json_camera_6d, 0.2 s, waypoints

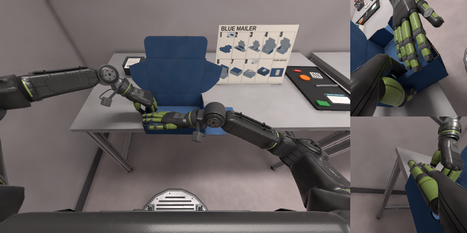R -46 77 519, -39 66 64, -85 -53 4, 32, tips 56 104 74, 27 144 96, 6 158 96, -17 144 98, -40 123 85. L -125 -9 580, 2 62 79, -100 1 1, 5, tips 15 -38 123, 21 -57 125, 4 -58 124, -12 -59 120, -27 -59 109. Base. Head 0 52. Camera 1315, 0 -62 -79
{"right": {"position": [-0.046, 0.077, 0.519], "rotation": [-0.366, 0.527, -0.767, -0.846, -0.531, 0.038], "gripper": 0.032, "thumb": [0.056, 0.104, 0.074], "index": [0.027, 0.144, 0.096], "middle": [0.006, 0.158, 0.096], "ring": [-0.017, 0.144, 0.098], "little": [-0.040, 0.123, 0.085]}, "left": {"position": [-0.125, -0.009, 0.580], "rotation": [0.002, 0.786, -0.618, -1.000, 0.014, 0.014], "gripper": 0.005, "thumb": [0.015, -0.038, 0.123], "index": [0.021, -0.057, 0.125], "middle": [0.004, -0.058, 0.124], "ring": [-0.012, -0.059, 0.120], "little": [-0.027, -0.059, 0.109]}, "base": [0.000, 0.000, 0.000], "head": [-0.001, 0.908]}

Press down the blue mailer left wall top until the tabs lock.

{"right": {"position": [-0.043, 0.086, 0.529], "rotation": [-0.382, 0.511, -0.770, -0.856, -0.510, 0.086], "gripper": 0.017, "thumb": [0.055, 0.104, 0.075], "index": [0.026, 0.142, 0.099], "middle": [-0.001, 0.140, 0.114], "ring": [-0.017, 0.143, 0.099], "little": [-0.040, 0.123, 0.086]}, "left": {"position": [-0.126, -0.008, 0.582], "rotation": [0.004, 0.785, -0.619, -1.000, 0.019, 0.018], "gripper": 0.001, "thumb": [0.016, -0.051, 0.119], "index": [0.020, -0.049, 0.122], "middle": [0.005, -0.053, 0.122], "ring": [-0.012, -0.058, 0.120], "little": [-0.027, -0.059, 0.109]}, "base": [-0.001, 0.001, 0.000], "head": [0.008, 0.906]}
